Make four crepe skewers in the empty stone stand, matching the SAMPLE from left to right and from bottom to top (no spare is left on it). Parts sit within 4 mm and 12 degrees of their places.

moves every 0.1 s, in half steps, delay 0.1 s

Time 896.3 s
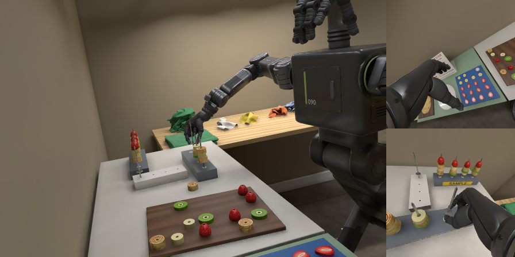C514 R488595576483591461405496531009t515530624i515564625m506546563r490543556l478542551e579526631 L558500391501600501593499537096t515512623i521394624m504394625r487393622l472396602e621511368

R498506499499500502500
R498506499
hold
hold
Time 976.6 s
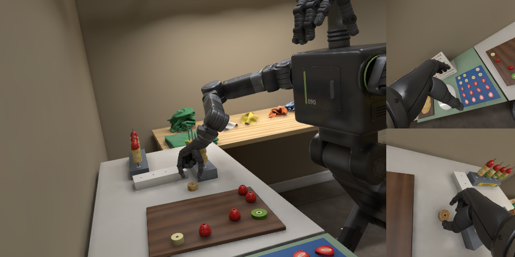C514 R484608513492598485408498539031t515515624i515578625m506544574r490540566l479539559e517547590 L558501390501600501593499537096t515512623i521394624m504394625r487393622l472396602e621511367

hold
hold
R500512500
R502528501
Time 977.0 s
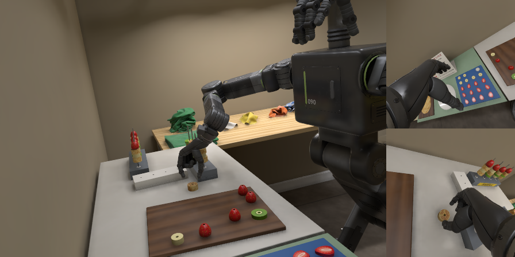C514 R485608514492598485408498539031t515515624i515578625m506544574r490540566l479539559e517547590 L558500390501600501593499537096t515512623i521394624m504394625r487393622l472396602e621511367

R503536500
R502536501
R502528501
R500518503t500503500i500497500
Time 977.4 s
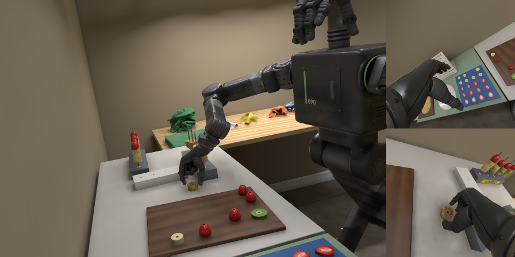C514 R485616514492599485408498539031t515515624i515578625m506544574r490540566l479539559e517550589 L557501390501600501593499537096t515512623i521394624m504394625r487393622l472396602e621511367

R499508502t500508500i500492500
Rt500512500i500488500
R500500500t500501500i500498500
Rt501504499i501496499m500500499r500501499l500500499
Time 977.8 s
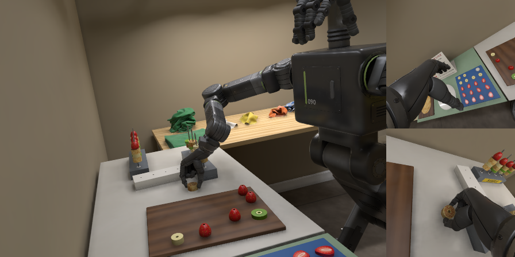C514 R485618514492598485408498539019t515523624i515571626m506544574r490540566l479539559e517551589 L558500390501600501593499537096t515512623i521394624m504394625r487393622l472396602e621511367

Rt501508498i501492498m500500497r500500497l500500497
Rt501511498i501490498l501500497
Rt500509499m500500497r500500497
Rt500510498i501490498m500500497r500500497l501501498
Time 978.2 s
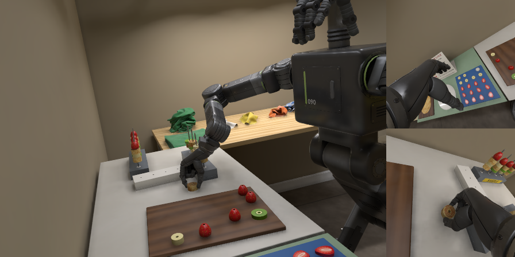C514 R484618514492598485408498539018t515524624i515570625m507544571r490540563l479539557e517552589 L557500390501600501593499537096t515512623i521394624m504394625r487393622l472396602e621511367

R502494501i501489498m500500497r500500497l500500498
R500474503m500500497r500500497l500500498
R498450509t501510498m500500497r500500497l500500498
R491428528
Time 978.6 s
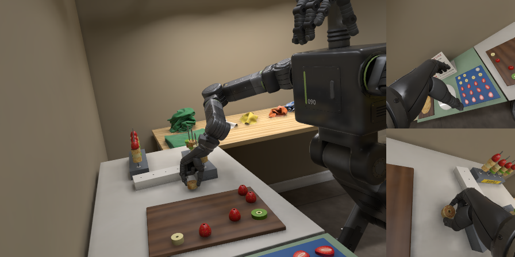C514 R484614514492598485408498539018t515524624i515569625m507544567r490540560l479540554e517551589 L557501390501600501593499537096t515512623i521394624m504394625r487393622l472396602e621511367

R484416551m500500497r500501498l500501498
R479414567
R480418575
R484426581m500501498r499501499l500501499
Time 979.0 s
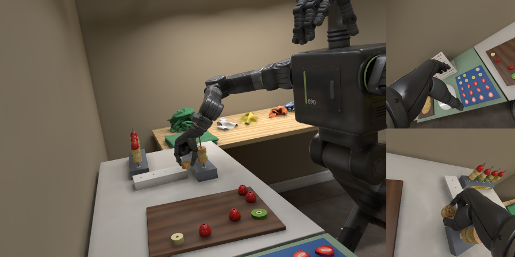C514 R481597525492598485408498539018t515524624i515569625m507544564r491541557l479541552e522542599 L557500390501600501593499537096t515512623i521394624m504394625r487393622l472396602e621511367

R483432585
R485438592
R489444597t500511498r500502499
R493452601
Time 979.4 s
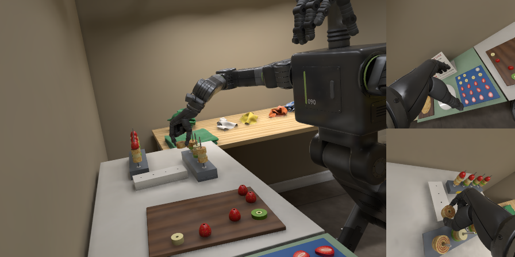C514 R478585541492598485408498539018t515524624i515569625m507545562r490541557l478542551e535535613 L558500391501600501593499537096t515512623i521394624m504394625r487393622l472396602e621511367

R498458602
R503466605
R510474609
R516482608
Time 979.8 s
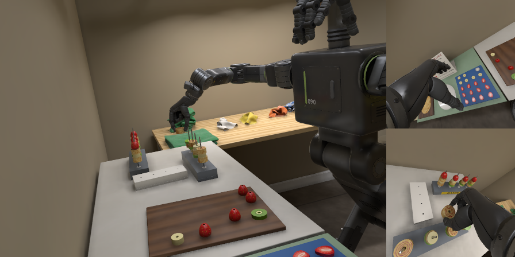C514 R477575566492598485408498539018t515524624i515569625m507545562r490543556l478542551e552532624 L558500391501600501593499537096t515512623i521394624m504394625r487393622l472396602e621511367

R521488601e585498527
R522494590e574506519
R520498573
R515500552
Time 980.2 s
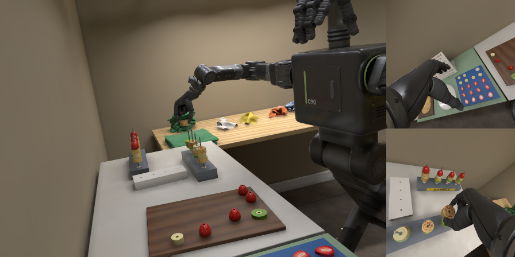C514 R482573587492598484408498539018t515524624i515569625m507545562r490543556l478542551e571532630 L558500391501600501593499537096t515512623i521394624m504394625r487393622l472396602e621511367

R510502536
R503500515
hold
hold
